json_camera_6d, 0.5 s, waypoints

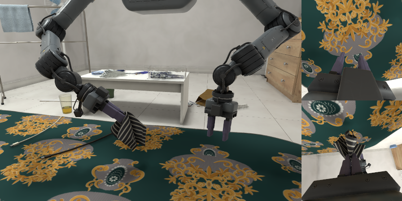R -101 54 699, 82 57 6, 10 -25 96, 8. L 234 119 723, -4 97 23, -76 -18 63, 44. Base. Camera 584, -1 -96 -29
{"right": {"position": [-0.101, 0.054, 0.699], "rotation": [-0.559, 0.787, 0.262, 0.103, -0.248, 0.963], "gripper": 0.008}, "left": {"position": [0.234, 0.119, 0.723], "rotation": [-0.650, 0.146, -0.746, -0.759, -0.181, 0.626], "gripper": 0.044}, "base": [0.000, 0.000, 0.000]}

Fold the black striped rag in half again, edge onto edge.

{"right": {"position": [-0.109, 0.051, 0.696], "rotation": [-0.444, 0.811, 0.380, 0.263, -0.287, 0.921], "gripper": 0.005}, "left": {"position": [0.234, 0.119, 0.723], "rotation": [-0.650, 0.146, -0.746, -0.759, -0.180, 0.626], "gripper": 0.044}, "base": [0.000, 0.000, 0.000]}
